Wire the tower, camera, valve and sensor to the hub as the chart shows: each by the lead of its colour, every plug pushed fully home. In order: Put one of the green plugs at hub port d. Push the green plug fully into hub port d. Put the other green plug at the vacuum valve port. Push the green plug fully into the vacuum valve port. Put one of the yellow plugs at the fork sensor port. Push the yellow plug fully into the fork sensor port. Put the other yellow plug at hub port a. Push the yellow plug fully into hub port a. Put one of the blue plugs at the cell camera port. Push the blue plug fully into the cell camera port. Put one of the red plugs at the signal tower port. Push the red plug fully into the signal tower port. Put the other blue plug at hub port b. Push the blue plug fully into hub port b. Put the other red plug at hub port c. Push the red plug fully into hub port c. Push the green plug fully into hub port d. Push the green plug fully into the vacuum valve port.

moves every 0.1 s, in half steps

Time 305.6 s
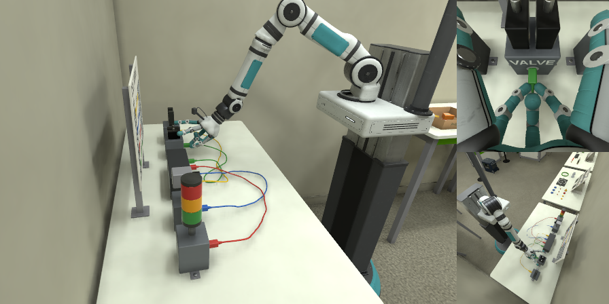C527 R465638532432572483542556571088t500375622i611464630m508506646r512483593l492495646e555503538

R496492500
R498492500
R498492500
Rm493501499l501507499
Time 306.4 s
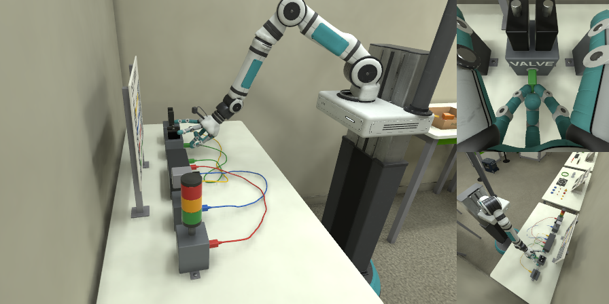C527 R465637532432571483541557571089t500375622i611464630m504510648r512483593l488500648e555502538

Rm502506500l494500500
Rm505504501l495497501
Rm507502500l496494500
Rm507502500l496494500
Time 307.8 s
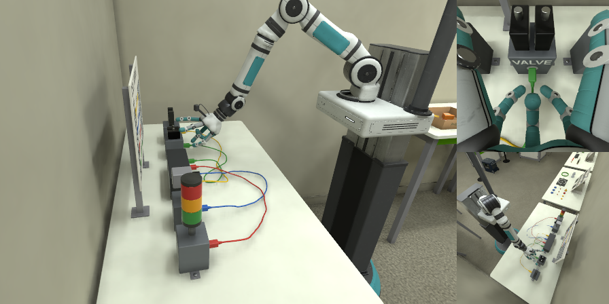C527 R468633533431571483541557571096t500375622i611464630m513518647r512483593l479493647e558498538

R542440511500504500500
R544438513500506500500
R544444511500506500500
R529466507500504500500
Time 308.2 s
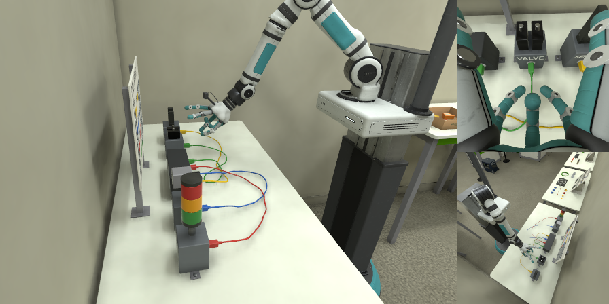C527 R477620535430570486544557569096t500375622i611464630m513518647r512483593l479493647e568486538

R510488503
R500498500
hold
R506494501t500512511i474509514m512516502r494509520l481494502
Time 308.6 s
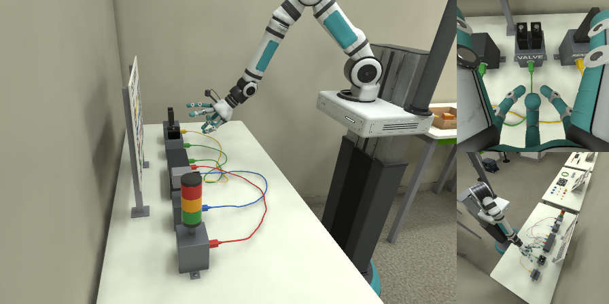C527 R478619536430571487544557569096t500375622i611464630m513518647r512483593l479493647e570485538

R525474505500504500500t500544524i455515517m526536501r471540550l457486501
R544454511500508500500t500550523i462513514m525535501r446575551l459486501
R556446514500508500500t500534512i482506505m523531498r449570534l463488498
R558450515500508498500t500509502i501500501m515520497r463551509l476492497
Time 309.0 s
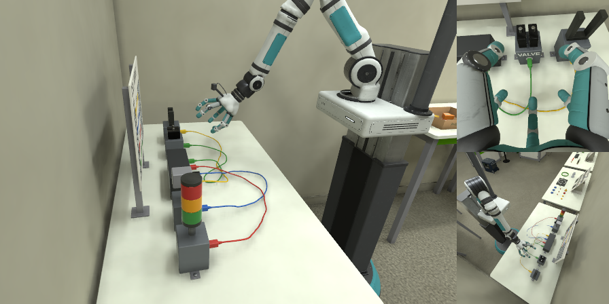C527 R485611537430571489547557567113t500422647i572477646m538553649r470541649l438480649e578478537

R556454518500510498500t500495500i508497500m511515498r480527498l482494498
R554458518500510500500t500490500i510497500m509512499r488516498l486496499
R552464516500508500500t500491500i509497500m507510499r492511498l489496499
R544472513500506500500i506498500
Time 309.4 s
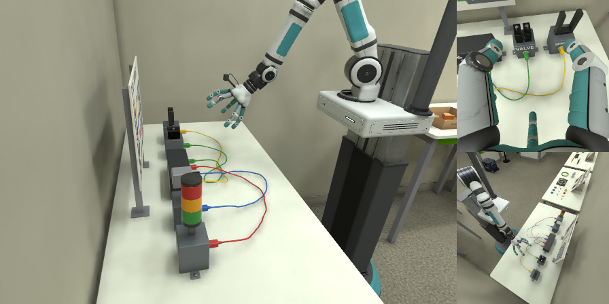C527 R497602541430571494552557564157t500413647i583473646m551571647r449570647l417473647e592470536

R527484507t500497500r498503500
hold
hold
hold
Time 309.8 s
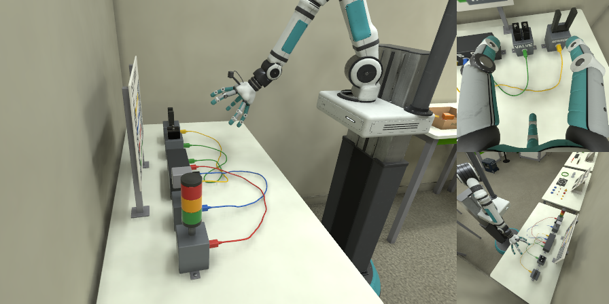C527 R500600542430571495553557563158t500410646i586472646m553573646r447573647l414472646e595468536

hold
R502498502
hold
hold
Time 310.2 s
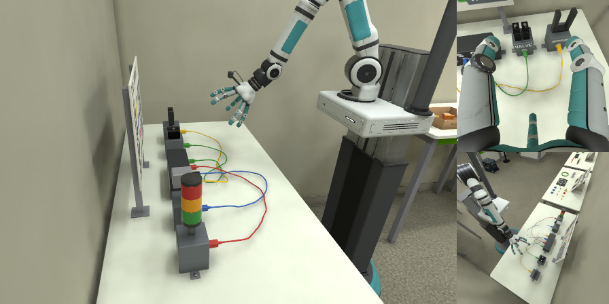C527 R500600542430571495553557563158t500410646i586472646m553573646r447573647l414472646e595468536

hold
hold
hold
hold
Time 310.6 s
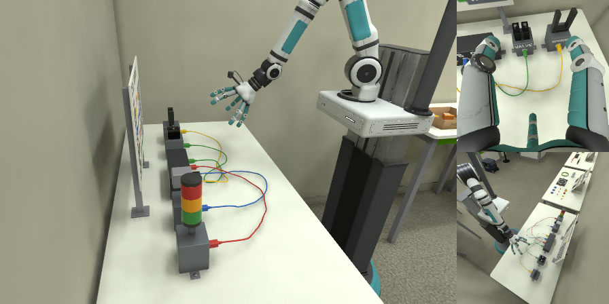C527 R500600542430571495553557563158t500410646i586472646m553573646r447573647l414472646e595468536

done
